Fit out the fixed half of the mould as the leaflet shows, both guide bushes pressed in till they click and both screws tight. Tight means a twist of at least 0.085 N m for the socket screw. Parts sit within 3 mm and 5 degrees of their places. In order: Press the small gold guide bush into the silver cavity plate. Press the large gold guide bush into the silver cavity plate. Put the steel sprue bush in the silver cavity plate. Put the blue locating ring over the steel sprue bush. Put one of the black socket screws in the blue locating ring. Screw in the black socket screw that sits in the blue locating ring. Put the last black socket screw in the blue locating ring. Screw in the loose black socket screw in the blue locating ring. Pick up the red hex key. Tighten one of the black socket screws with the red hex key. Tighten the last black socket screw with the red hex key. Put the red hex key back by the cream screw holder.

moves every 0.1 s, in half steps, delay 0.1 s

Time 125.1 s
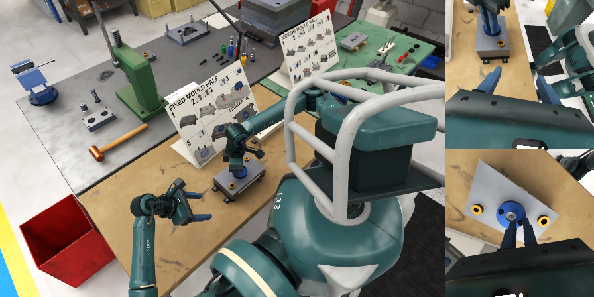C551 R506720396500600500507500400015e573653429 L479705355570564531541500409073e449692267

R500500500
R500500500502500501500
hold
hold
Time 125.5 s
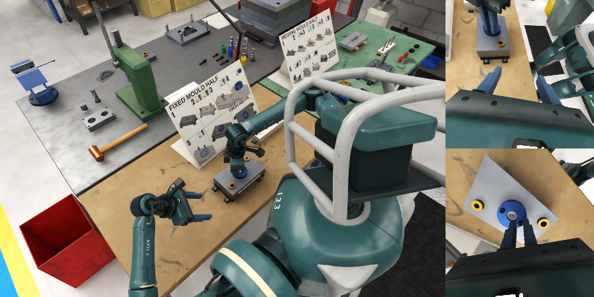C551 R506720396500600500508500400015e573653429 L479705355570564531541500409073e449692267

R500500500498544499491
R500500500498588499500
R500500500500606500500
R499502504500608500500
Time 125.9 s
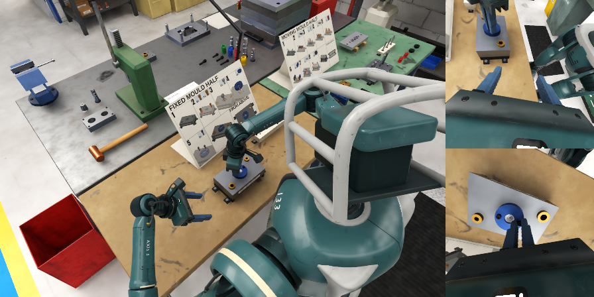C551 R506720395500600500459500409008e573654428 L479705355570564531541500409073e449692267

R499502504500610500500
R499502504500610500497
R499502504502608501500e503508499
R499502504501608503500
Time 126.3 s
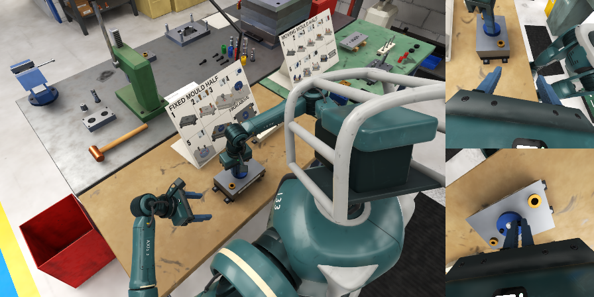C551 R506720395501600499410500457008e574657428 L479705355570564531541500409073e449692267

R499502504499608502500
R501502504500610500500
R501502504500610500500
R501502504502608501500
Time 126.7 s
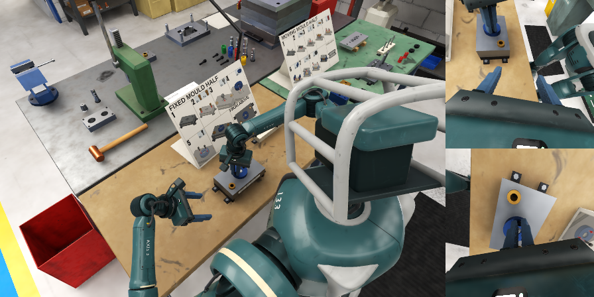C551 R506720395500600499406501535008e574659428 L479705355570564531541500409073e449692266

R501502504502608501500
R501502504500608500500
R501502504500608500500
R501502504502608501500
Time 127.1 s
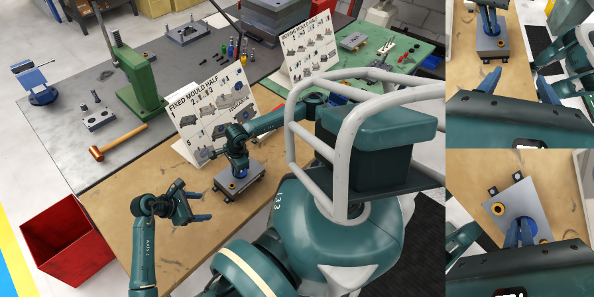C551 R506720395500600499460501592008e575663427 L479705355570564531541500409073e449692267

R501502504502610501500
R501502504502610501500
R501502504500608500500e501512496
R501502504500608500500
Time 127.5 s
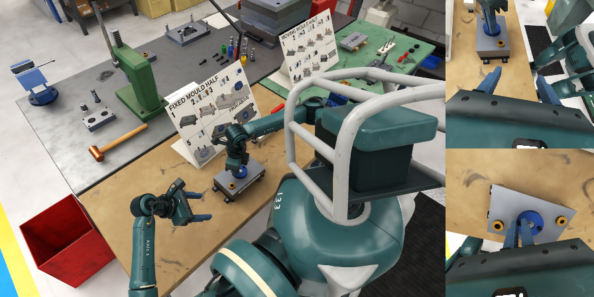C551 R506720395500600500538500593008e576667425 L479705355570564531541500409073e449692267

R501502504502608501500
R501502504502608501500
R501502504500610500500
R501502504500608500500
